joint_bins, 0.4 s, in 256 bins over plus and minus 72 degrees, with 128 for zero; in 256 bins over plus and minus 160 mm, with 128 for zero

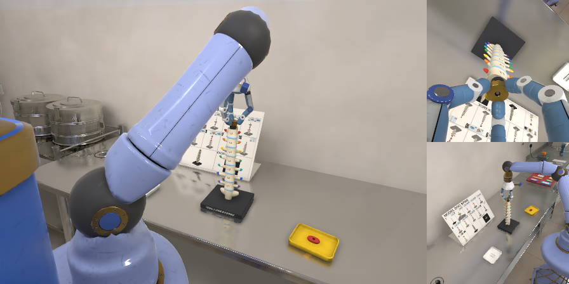R joints 62 42 73 76 -40 89 -71, 525 -181 307, 0 0 -100, 23 97 0, 22, tips 0 -19 146, 16 9 146, -16 10 146. Torso joints 530. Base. Camera -270 -190 525, 93 8 -35, 10 -99 4

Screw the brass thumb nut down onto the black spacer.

123 121 114 128 138 123 190 13 128 128 128 128 128 128 128 128 128 129 128 128 128
